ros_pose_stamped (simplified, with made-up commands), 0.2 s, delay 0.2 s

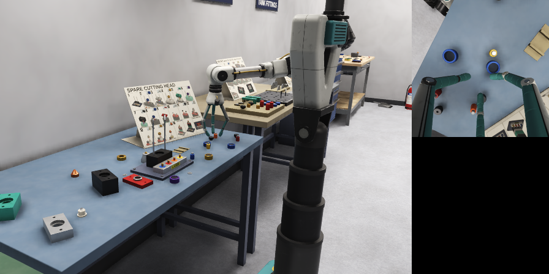R 566 -253 56, 1 0 -100, 98 20 0, 50, tips 0 -32 199, 27 15 200, -27 16 200. Base. Camera -397 1136 548, 56 -77 -29, -80 -59 3
pose: {position: {x: 0.5665, y: -0.2533, z: 0.0564}, orientation: {x: 0.633, y: 0.774, z: 0.000, w: 0.003}}
gripper: {position: 0.0496}
thumb: {thumb_x: 0.0000, thumb_y: -0.0315, thumb_z: 0.1995}
index: {index_x: 0.0267, index_y: 0.0153, index_z: 0.1998}
middle: {middle_x: -0.0271, middle_y: 0.0157, middle_z: 0.1998}
base: {forward: 0.0000, left: 0.0000, turn_left: 0.000}

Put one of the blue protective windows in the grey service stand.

pose: {position: {x: 0.5747, y: -0.2097, z: 0.0465}, orientation: {x: 0.609, y: 0.793, z: 0.000, w: 0.002}}
gripper: {position: 0.0498}
thumb: {thumb_x: 0.0000, thumb_y: -0.0314, thumb_z: 0.1998}
index: {index_x: 0.0270, index_y: 0.0155, index_z: 0.1998}
middle: {middle_x: -0.0275, middle_y: 0.0158, middle_z: 0.1998}
